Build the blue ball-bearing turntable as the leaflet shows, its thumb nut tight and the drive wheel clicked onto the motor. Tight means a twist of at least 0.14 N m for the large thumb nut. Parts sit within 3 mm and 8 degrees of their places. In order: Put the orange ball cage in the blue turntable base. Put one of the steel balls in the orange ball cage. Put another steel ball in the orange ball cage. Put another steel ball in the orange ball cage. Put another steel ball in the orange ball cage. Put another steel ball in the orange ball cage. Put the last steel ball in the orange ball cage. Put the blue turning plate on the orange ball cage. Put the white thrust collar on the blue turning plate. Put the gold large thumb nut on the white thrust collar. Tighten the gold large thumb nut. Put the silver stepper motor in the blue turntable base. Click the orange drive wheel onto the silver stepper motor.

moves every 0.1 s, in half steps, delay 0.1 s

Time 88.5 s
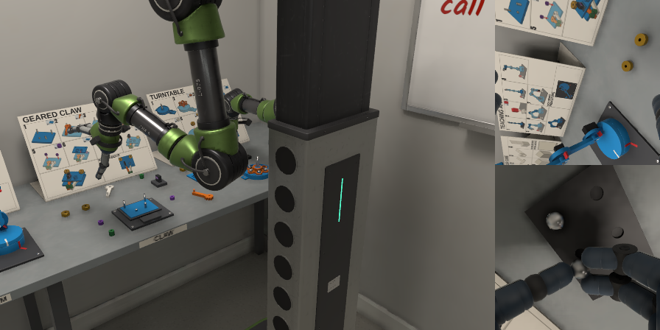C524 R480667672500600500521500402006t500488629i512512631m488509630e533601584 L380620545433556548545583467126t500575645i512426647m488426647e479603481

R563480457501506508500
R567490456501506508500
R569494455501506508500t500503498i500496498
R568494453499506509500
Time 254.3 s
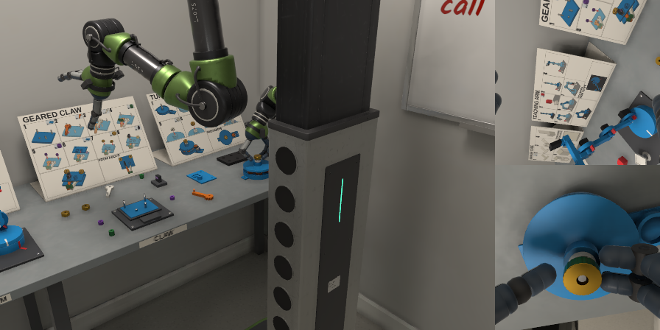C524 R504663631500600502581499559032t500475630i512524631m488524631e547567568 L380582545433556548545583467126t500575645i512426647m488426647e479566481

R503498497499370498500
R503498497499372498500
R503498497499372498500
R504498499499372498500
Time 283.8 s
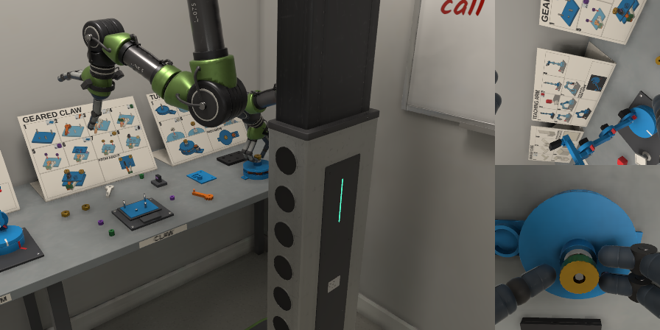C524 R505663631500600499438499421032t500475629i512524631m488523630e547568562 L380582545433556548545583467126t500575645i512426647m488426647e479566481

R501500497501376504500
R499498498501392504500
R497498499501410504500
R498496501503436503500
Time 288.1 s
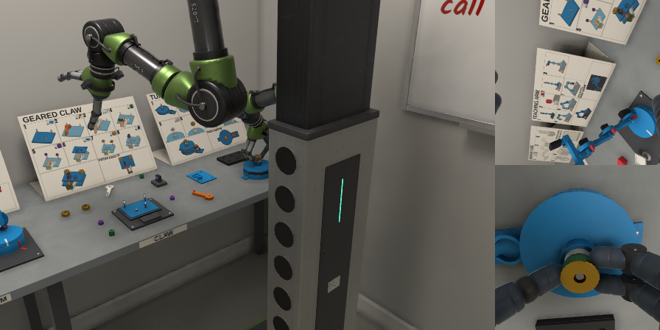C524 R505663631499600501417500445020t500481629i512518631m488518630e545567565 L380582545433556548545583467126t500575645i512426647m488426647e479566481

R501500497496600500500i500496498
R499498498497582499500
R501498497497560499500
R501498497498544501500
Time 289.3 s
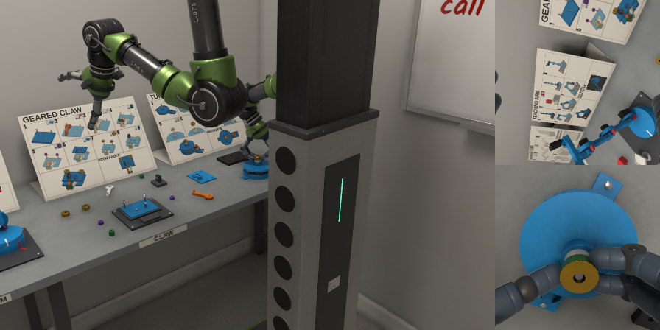C524 R506663631500600500406499535019t500481629i512517630m488517630e536565577 L380582545433556548545583467126t500575645i512426647m488426647e479566481

R501500497500538500500
R499500498500558500500
R499500498500576500500
R500498500498572501500
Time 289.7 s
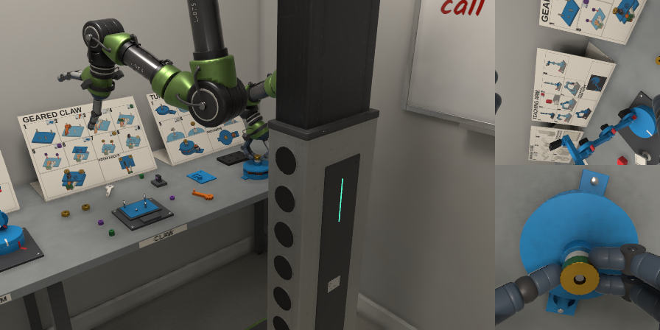C524 R505663630500600500419500559019t500481629i512516630m488518630e535565579 L380582545433556548545583467126t500575645i512426647m488426647e479566481

R502500499498558501500
R502498499498542501500
R502498499500536500500
R502498499500534500500
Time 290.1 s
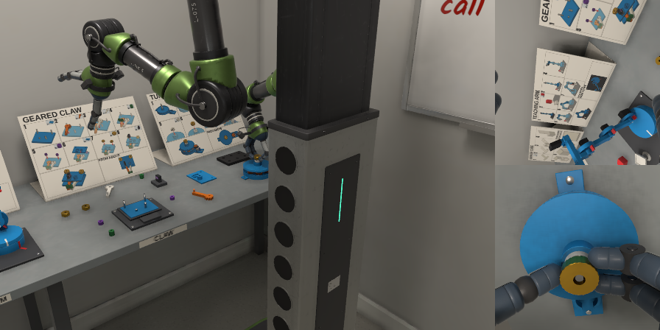C524 R505663630500600500443500582019t500481629i512516630m488518630e535564582 L380582545433556548545583467126t500575645i512426647m488426647e479566481

R501500497501538502500
R500500500501558502500
R502498499501578502500
R503498501500594500500t500505498i500499500
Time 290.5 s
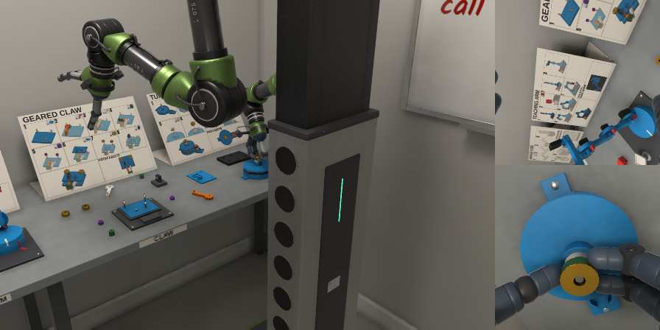C524 R505663630500600500466499594019t500481629i512516630m488518630e536564582 L380582545433556548545583467126t500575645i512426647m488426647e479566481

R503498501500600500500
R500498500498602501500
R498498501499604503500
R500500500501604502500
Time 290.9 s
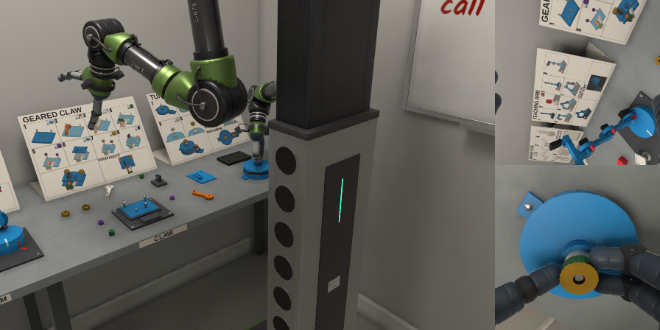C524 R505663630500600500523500597020t500481629i512517631m488518630e540565580 L380582545433556548545583467126t500575645i512426647m488426647e479566481

R500500500501604502500
R500500500501602502500
R502500499501602502500
R502500499501602502500
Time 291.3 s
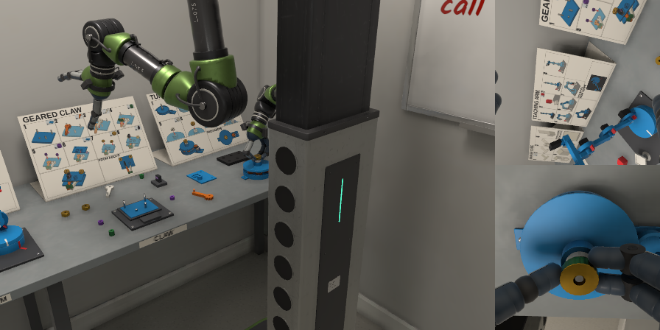C524 R505663631500600500574500567020t500481629i512517631m488518630e544567573 L380582545433556548545583467126t500575645i512426647m488426647e479566481

R500500500501602502500
R500500500500602500500
R502500499500602500500
R501500497500602500500
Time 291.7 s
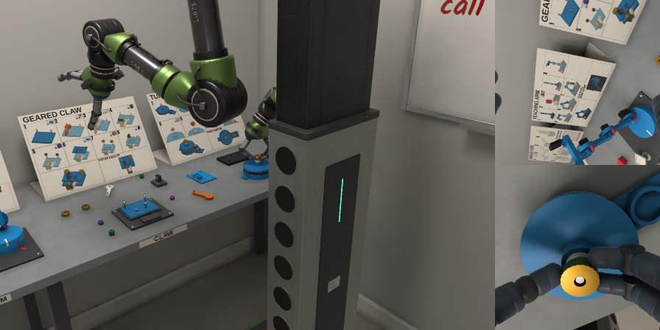C524 R505664631500600500599500514019t500481629i512516630m488519630e548568563 L380582545433556548545583467126t500575645i512426647m488426647e479566481

R501500497501602502500
R501500497503598501500
R501500497503590501500
R501500497502576499500
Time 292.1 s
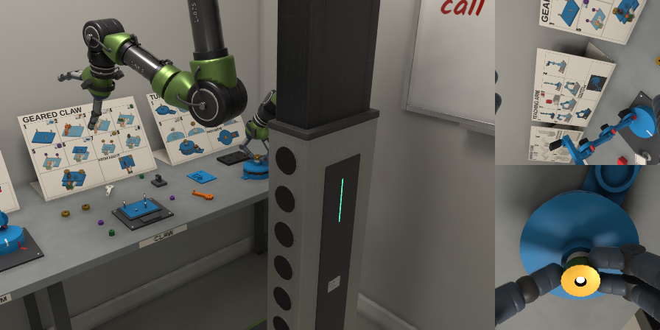C524 R505664631500600499590500457019t500482629i512517631m488519631e552567555 L380582545433556548545583467126t500575645i512426647m488426647e479566481

R501500497502558499500
R499500498502536499500
hold
hold
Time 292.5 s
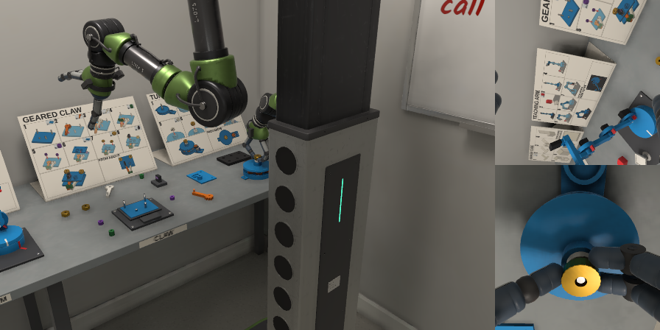C524 R505664632500600500572500430019t500482629i512517631m488519631e554567552 L380582545432556548545583467126t500575645i512426647m488426647e479566481

hold
R499498498500500500500
hold
hold
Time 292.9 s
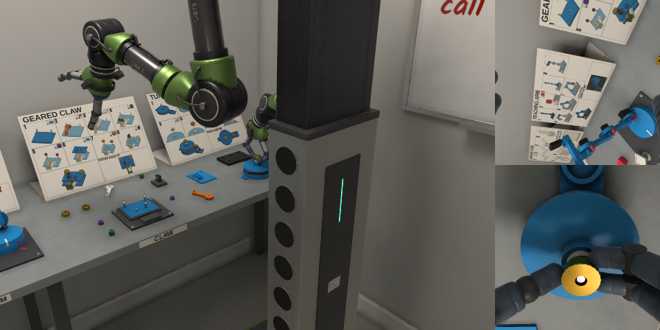C524 R505664632500600500571500429019t500482629i512518631m488519631e554567552 L380582545433556548545583467126t500575645i512426647m488426647e479566481

hold
Rt500502499i500498499m500497499
Rt500499500i500499500m500499500
Rt500498500i500502500m500502500
Rt500497500i500503500m500503500
Rt500496500i500504500m500504500
Rt500496500i500505500m500504500
Rt500497500m500502499
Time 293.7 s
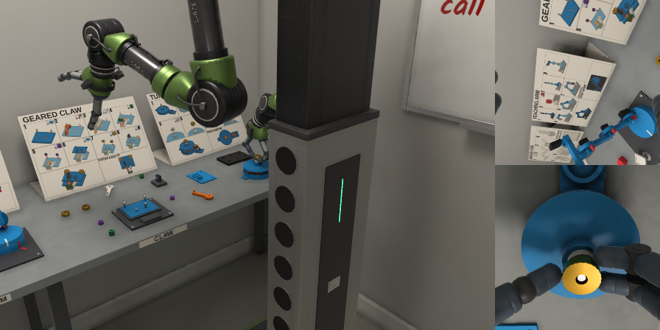C524 R505663632500600500571500429026t500478629i512521631m488522631e554567552 L380582545433556548545583467126t500575645i512426647m488426647e479566481

Rt500498500
R503500497500490500500i500500499
R504500499500470500500
R504498499500444500500
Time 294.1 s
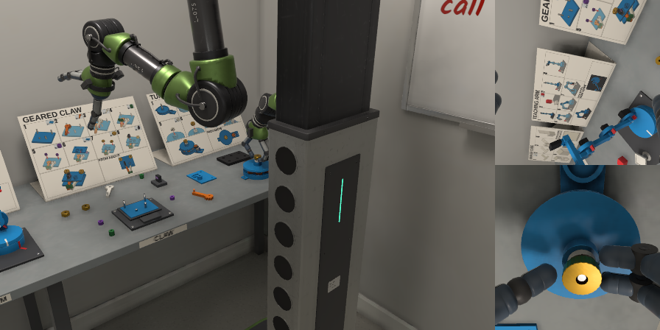C524 R505664631500600500572500430032t500475629i512524631m488524630e554567552 L380582545433556548545583467126t500575645i512426647m488426647e479566481

R502498499500418500500
R499498498500396500500
R497498499501380502500
R497496499501372502500
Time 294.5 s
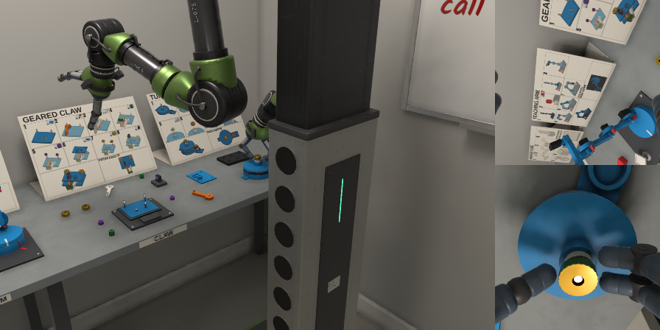C524 R505664631501600500593499464032t500475629i512524630m488524630e552567555 L380582545433556548545583467126t500575645i512426647m488426647e479566481

R499496498501368502500
R501498497500368500500
R501498497500368500500
R503498497497368499500
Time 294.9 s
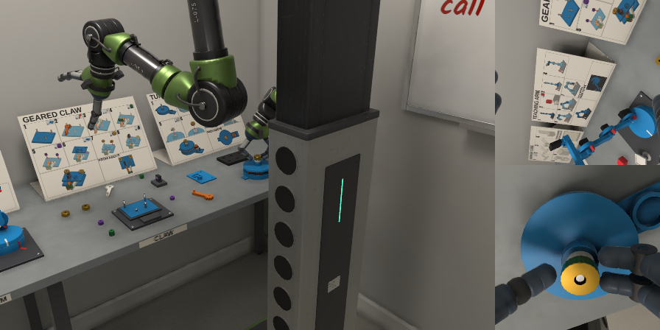C524 R504663631500600501592500538032t500475629i512524630m488524630e548567565 L380582545433556548545583467126t500575645i512426647m488426647e479566481

R503498497497366499500
R505498496499366496500
R503498497499366498500
R504498499499368498500
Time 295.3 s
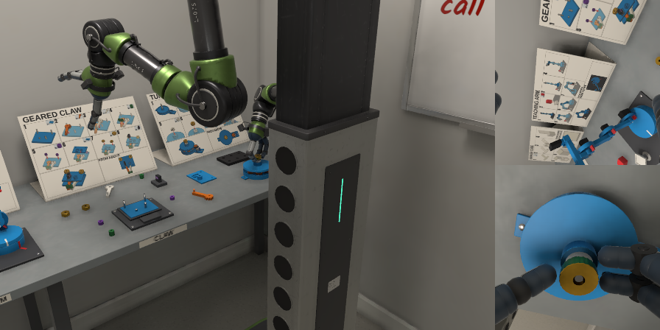C524 R505663631499600501539499592032t500475629i512524630m488524630e542566577 L380582545433556548545583467126t500575645i512426647m488426647e479566481

R504498499499368498500
R503498497500368496500
R501498497501368497500
R501498497501368497500
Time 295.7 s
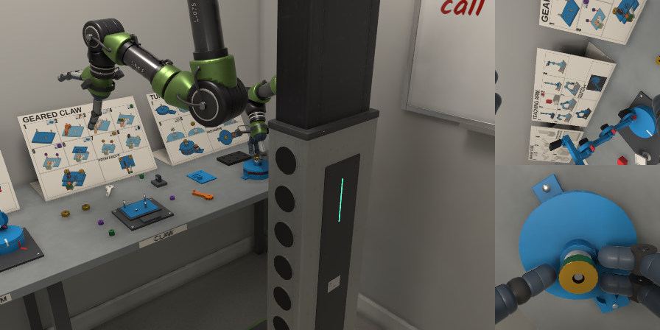C524 R505663631499600501464499593032t500475629i512524630m488524630e537564582 L380582545433556548545583467126t500575645i512426647m488426647e479566481

R502498499499368498500
R502498499501368497500
R503498501501368497500
R503498501502368499500
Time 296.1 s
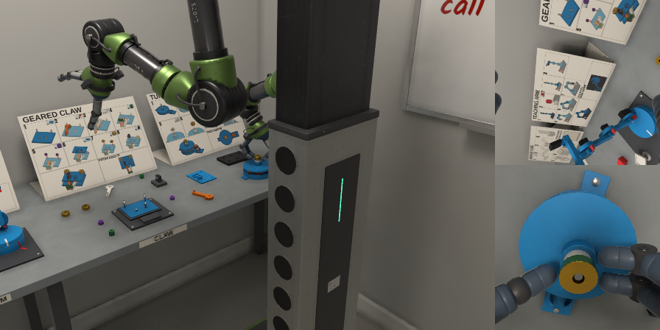C524 R505663631499600500409499541032t500475629i512524630m488524630e536565578 L380582545433556548545583467126t500575645i512426647m488426647e479566481

R503498501502368499500
R502498499502368499500
R500498500502368499500
R500498500502368499500
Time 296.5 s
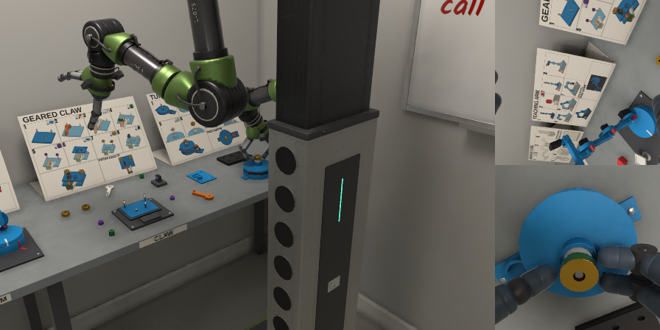C524 R505663631499600500406499466032t500475629i512524630m488524630e541567569 L380582545433556548545583467126t500575645i512426647m488426647e479566481

R500498500502366499500
R500498500503370501500
R500498500501378502500
R499498498501394502500
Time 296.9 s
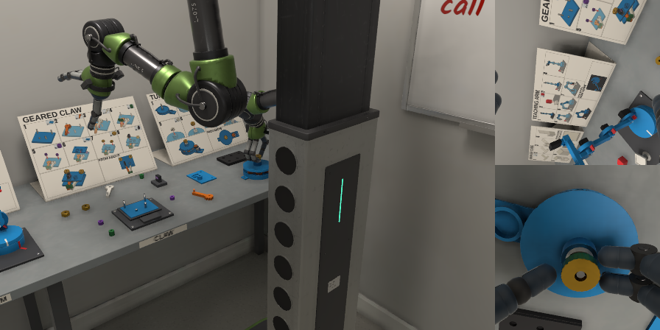C524 R505663632501600499457500410032t500475629i512524630m488524630e550568560 L380582545433556548545583467126t500575645i512426647m488426647e479566481

R500498500503412503500
R500498500503440503500
R503498501503466503500
R502498499
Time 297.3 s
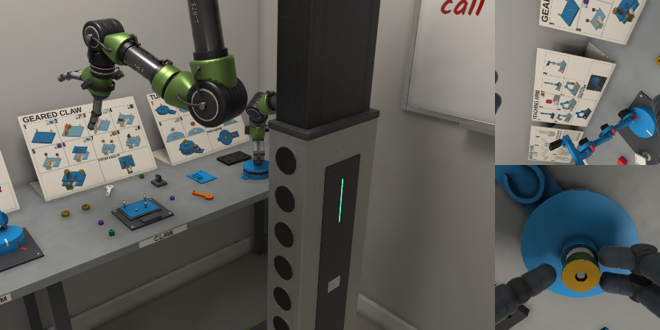C524 R505663632500600500511500401032t500475629i512524630m488524630e554567554 L380582545433556548545583467126t500575645i512426647m488426647e479566481

hold
hold
hold
hold
hold
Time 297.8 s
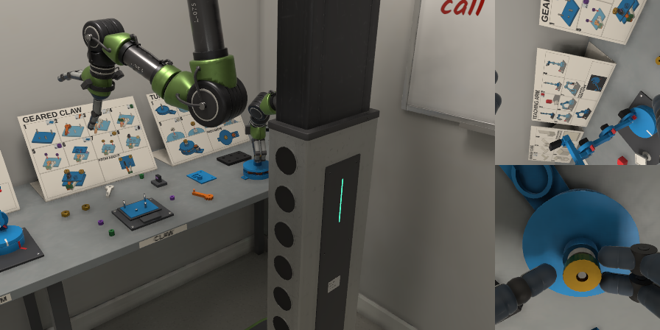C524 R505663632500600500516501401032t500475629i512524630m488524630e555567553 L380582545433556548545583467126t500575645i512426647m488426647e479566481

R501500497
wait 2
R501500497t500505500i500495500m500496500
hold
Rt500505500i500495500m500496500
Rt500505500i500495500m500496500
Rt500505500i500500501m500496500
